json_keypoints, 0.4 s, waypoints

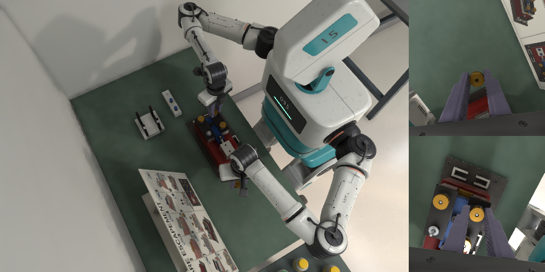R 297 -191 949, 0 0 -100, -98 -22 0, 25. L 380 116 978, 0 0 -100, 94 -34 0, 25. Base. Camera 632 372 2118, -19 -38 -91, -88 48 -1
{"right": {"points": [296.3, -190.8, 1068.9, 318.4, -185.9, 948.9, 274.7, -195.6, 948.8]}, "left": {"points": [379.0, 115.6, 1098.1, 400.5, 108.3, 978.1, 358.6, 123.6, 978.0]}, "base": [0.0, 0.0, 0.000]}

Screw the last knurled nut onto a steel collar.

{"right": {"points": [296.3, -190.8, 1068.9, 325.6, -184.3, 948.9, 267.3, -197.3, 948.8]}, "left": {"points": [379.0, 115.6, 1098.1, 388.9, 112.5, 978.1, 370.1, 119.4, 978.1]}, "base": [0.1, 0.0, 0.000]}
